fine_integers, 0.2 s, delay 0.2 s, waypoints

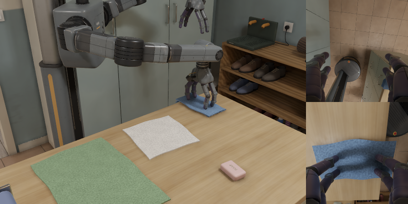R 647 -112 25, 0 0 -100, -70 71 0, 100, tips 22 -59 176, 22 60 176, -22 60 176, -22 -60 176. L 586 392 258, 0 0 -100, 76 -65 0, 151, tips 22 88 176, 22 -88 176, -22 -88 176, -22 88 176. Camera 627 -1550 759, -13 88 -46, 99 14 -1
64664,-11155,2494,11900,-29073,-19,9971,2184,-5901,17633,2211,5990,17600,-2211,5964,17556,-2211,-5968,17608,58550,39187,25787,28479,13213,-44,15130,2211,8759,17590,2211,-8760,17589,-2211,-8761,17589,-2211,8767,17586

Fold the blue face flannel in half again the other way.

64520,-10174,4505,11926,-29024,-50,10147,2157,-5996,17651,2211,6039,17566,-2211,5803,17553,-2211,-5802,17605,58605,39127,25740,28483,13210,-54,15130,2211,8759,17590,2211,-8760,17589,-2211,-8761,17589,-2211,8767,17586
